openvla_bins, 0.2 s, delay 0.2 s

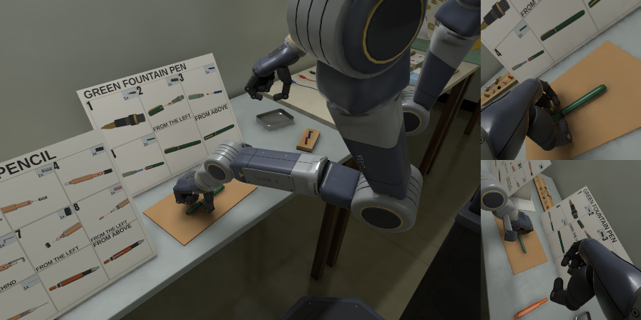R 68 -147 815, 0 80 60, -100 -4 5, 13, tips 17 28 107, 18 67 108, 6 43 74, -10 40 66, -22 39 60. L -108 118 849, -1 80 60, 76 39 -52, 16, tips 16 -25 106, 17 -69 108, 6 -44 74, -10 -40 66, -21 -39 60. Base. Camera 611, 0 -80 -60

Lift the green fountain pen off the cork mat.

128 128 128 128 128 128 34 128 128 128 128 128 128 128 128 128 128 128 128 128 128 128 128 131 131 128 128 128 42 128 128 128 128 128 128 128 128 128 128 128 128 128 128 128 128 128 128
